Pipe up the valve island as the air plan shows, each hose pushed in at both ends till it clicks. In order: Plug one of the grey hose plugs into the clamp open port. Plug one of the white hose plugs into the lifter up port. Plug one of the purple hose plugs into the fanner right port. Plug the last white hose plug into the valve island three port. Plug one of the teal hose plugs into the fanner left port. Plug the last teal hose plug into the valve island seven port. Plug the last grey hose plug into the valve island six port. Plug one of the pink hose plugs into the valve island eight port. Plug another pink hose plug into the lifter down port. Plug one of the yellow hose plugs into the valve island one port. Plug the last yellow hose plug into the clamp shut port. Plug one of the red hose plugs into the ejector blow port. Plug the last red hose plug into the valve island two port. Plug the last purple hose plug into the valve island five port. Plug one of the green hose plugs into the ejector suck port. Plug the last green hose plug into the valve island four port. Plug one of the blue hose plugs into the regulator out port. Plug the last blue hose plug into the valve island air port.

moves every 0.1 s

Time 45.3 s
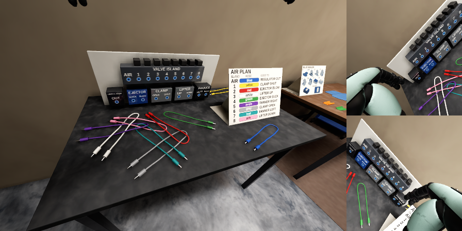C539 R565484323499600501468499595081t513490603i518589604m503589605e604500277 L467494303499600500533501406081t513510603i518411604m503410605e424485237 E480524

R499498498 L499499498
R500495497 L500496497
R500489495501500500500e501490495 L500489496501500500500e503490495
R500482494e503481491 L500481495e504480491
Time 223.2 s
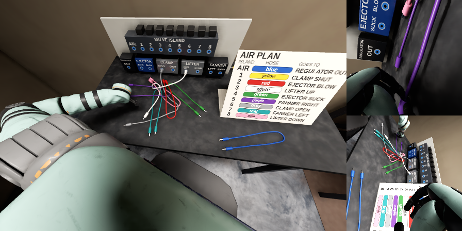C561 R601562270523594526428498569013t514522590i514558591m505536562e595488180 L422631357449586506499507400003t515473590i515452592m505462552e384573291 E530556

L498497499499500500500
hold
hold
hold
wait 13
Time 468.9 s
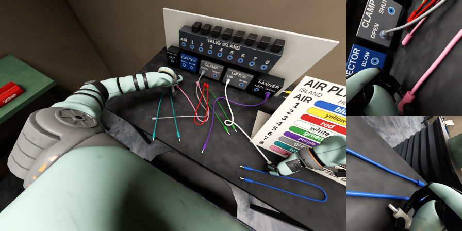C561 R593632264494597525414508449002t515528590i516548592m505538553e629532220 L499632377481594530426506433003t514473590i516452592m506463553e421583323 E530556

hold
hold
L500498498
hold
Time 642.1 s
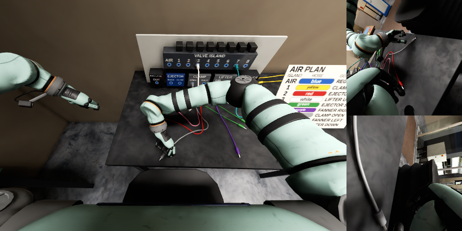C558 R490626282471587460579498438015t514520590i514559591m506536562e552562309 L418595319496598522402492517011t514477590i514444591m505464562e370539251 E500552

R500507496500500501500
R501501499
hold
hold
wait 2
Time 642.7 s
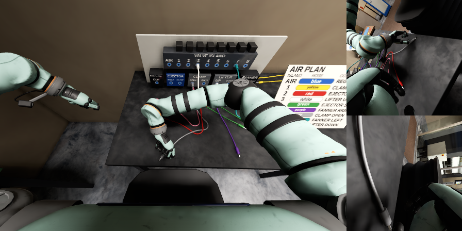C558 R490628281471587460579498438015t514520590i514559591m506536562e551563309 L418595319496598522402493517011t514477590i514444591m505464562e370539251 E500552

R500498499
hold
hold
hold
R501502499
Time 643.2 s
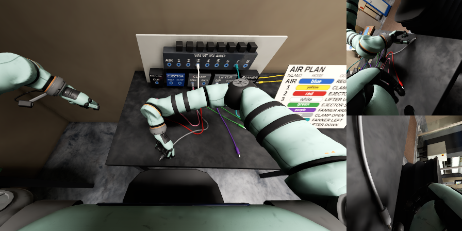C558 R490628281471587460579498438015t514520590i514559591m506536562e551563309 L418595319496598522402493517011t514477590i514444591m505464562e370539251 E500552

R501505500
R501508500500499500500
R502510500
R502511500500499500500
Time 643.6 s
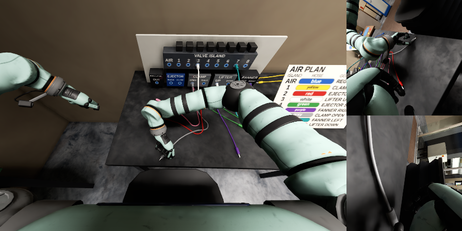C558 R490632281471587460579498439015t514520590i514559591m506536562e550565308 L418595319496598522402493517011t514477590i514444591m505464562e370539251 E500552

R502511500
R502508499
R501505499
R501502499501499501500
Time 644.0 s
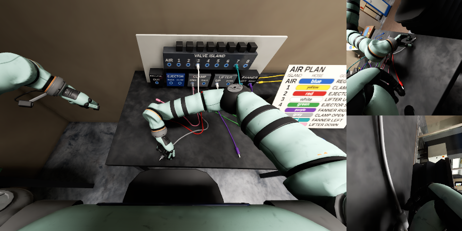C558 R490636282472587459580498439015t514520590i514559591m506536562e549567307 L418595319496598522402493517011t514477590i514444591m505464562e370539251 E500552

hold
R501498499500500500500
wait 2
Rt500502500i500497500
Rt500504500i500495500
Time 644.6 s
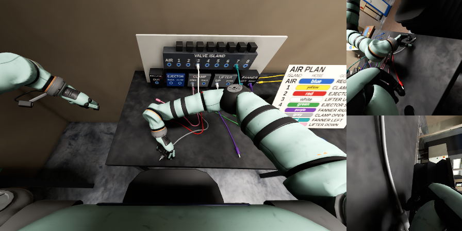C558 R490636282472587459580498440013t514521590i514557591m506536562e549567307 L418595319496598522402493517011t514477590i514444591m505464562e370539251 E500552

hold
Rt500503500i500495500
Rt500502500i500495500
Rt500502500i500495500
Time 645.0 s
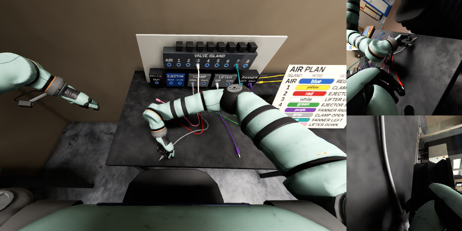C558 R490636282471587459580498440006t514525590i515551592m506536562e549567307 L418595319496598522402493517011t514477590i514444591m505464562e370539251 E500552

Rt500502500i500495500
Rt500503500i500495500
Rt500501499i500497498
Rt501508496i502492494m500500498
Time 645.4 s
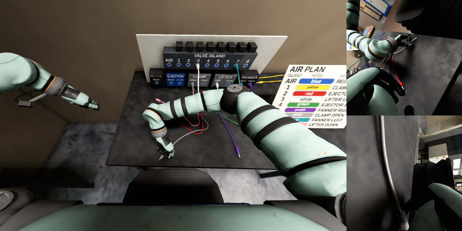C558 R490636282471587459580498440004t514526590i515548592m506536562e549567307 L418595319496598522402493517011t514477590i514444591m505464562e370539251 E500552

Rt502514493i503487491m500500497
Rt502516492i503486491
Rt502517491i503485491m500500497
hold
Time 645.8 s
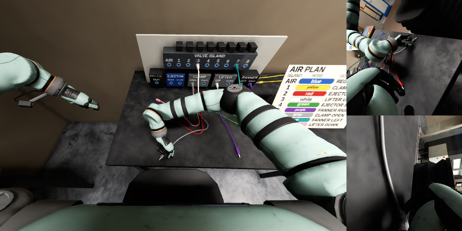C558 R490636282471587459580498440003t515526590i516548591m506537559e549567307 L418595319496598522402493517011t514477590i514444591m505464562e370539251 E500552

Rt501513493i502488493m500500497
Rt501509496i501492496
Rt501508496m500500497
Rt501508497
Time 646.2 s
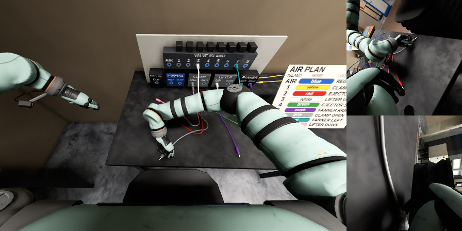C558 R490636282471587459580498440003t514526590i515548592m506537555e549567307 L418595319496598522402493517011t514477590i514444591m505464562e370539251 E500552

Rm500500498
hold
Rm500501498
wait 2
Rt501504498i501496498
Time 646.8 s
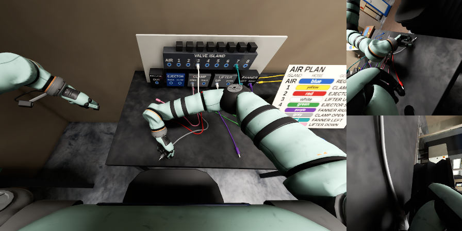C558 R490636282471587459580498440004t514526590i515548592m506538553e549567307 L418595319496598522402493517011t514477590i514444591m505464562e370539251 E500552

Rt500499500i500499500m500499501
Ri500501500
Rt500498500i500502500
Rt500498500i500503500
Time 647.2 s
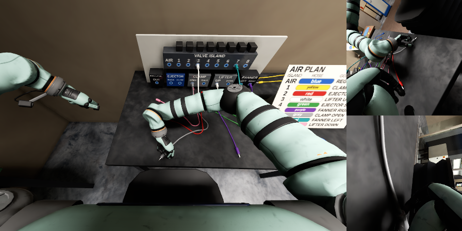C558 R490636282471587459580498440006t514524590i515550592m506537554e549567307 L418595319496598522402493517011t514477590i514444591m505464562e370539251 E500552

Rt500498500
Rt500499500i500502500m500500501
Rt500502500i499502500m500500504
Rm500500505
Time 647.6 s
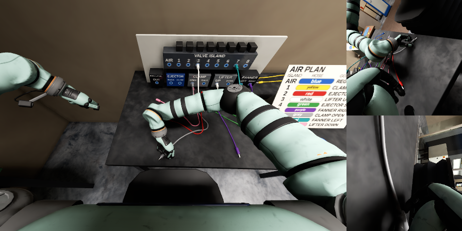C558 R490636282471587459580498440008t514524590i515553592m506536556e549567307 L418595319496598522402493517011t514477590i514444591m505464562e370539251 E500552

Rm500500505
Rm500500504
hold
hold
R501499499
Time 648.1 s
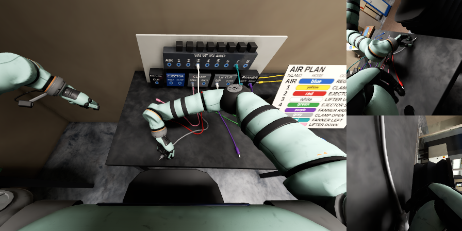C558 R490636282472587459580498440007t514525590i515553592m506536561e549567307 L418595319496598522402493517011t514477590i514444591m505464562e370539251 E500552

R501500499
hold
R500500499
R500501499
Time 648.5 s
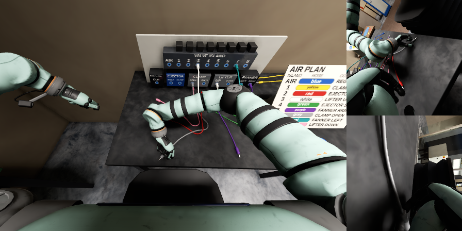C558 R490636282472587459580498440007t514525590i515553592m506536561e549567307 L418595319496598522402493517011t514477590i514444591m505464562e370539251 E500552

R501499499
hold
hold
hold
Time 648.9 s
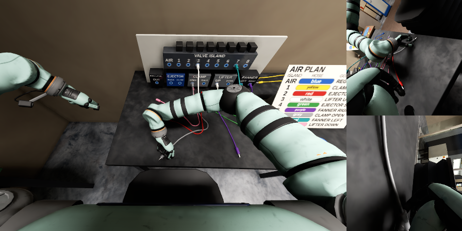C558 R490636282472587459580498440007t514525590i515553592m506536561e549567307 L418595319496598522402493517011t514477590i514444591m505464562e370539251 E500552

Ri500500499
hold
Rt500502500i500498500m500500502
Rt500504500i500496500
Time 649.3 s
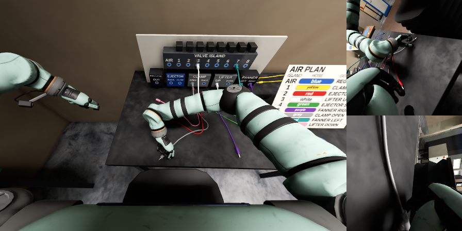C558 R490636282472587459580498440006t514526590i515552591m506536562e549567307 L418595319496598522402493517011t514477590i514444591m505464562e370539251 E500552

R501498499
Rt500498500i500497500
Rt501503498i501495498m500500499
Rt501510494i502490494m500500497
